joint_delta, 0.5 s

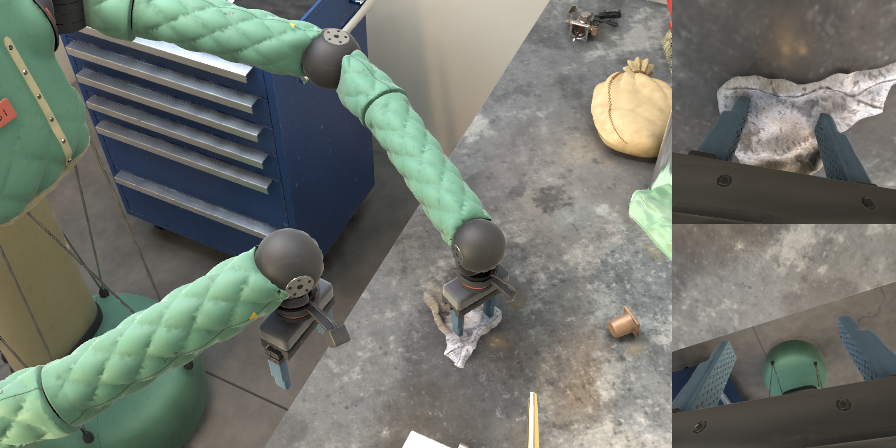R joints 79 36 -65 90 80 -108 56, 867 -191 262, 0 0 -100, -9 -100 0, 94. L joints 76 22 -83 59 77 -84 8, 1005 137 14, 0 0 -100, -48 -88 0, 60. Torso joints 708. Camera 1301 -732 1310, -37 56 -75, 87 48 -7

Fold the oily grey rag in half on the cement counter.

R543437426441519552598492 L508501486502513505189500 T498
